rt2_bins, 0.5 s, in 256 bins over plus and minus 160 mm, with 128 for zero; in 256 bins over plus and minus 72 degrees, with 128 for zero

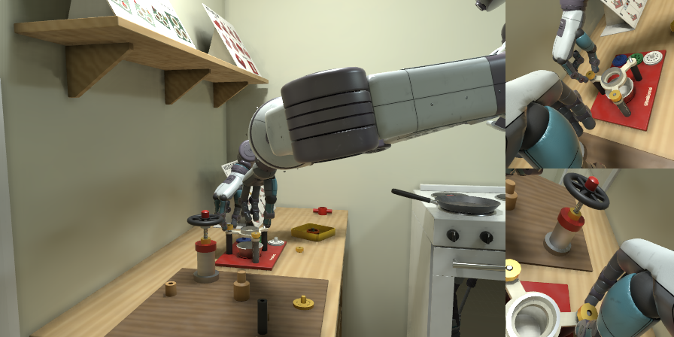R 852 -124 114, 1 0 -100, 39 92 0, 9, tips 22 38 153, 23 78 155, 9 55 79. L 677 48 189, 0 0 -100, -80 60 0, 49, tips 21 -23 153, 30 -93 155, 6 -93 154. Base. Camera 282 1089 457, 37 -92 -12, -93 -37 -1

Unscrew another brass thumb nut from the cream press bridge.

0 128 128 127 128 129 202 255 128 128 128 129 127 128 128 128 128 128 128 128 128 128 128 149 128 128 128 128 128 128 128 128 128 128 128 128
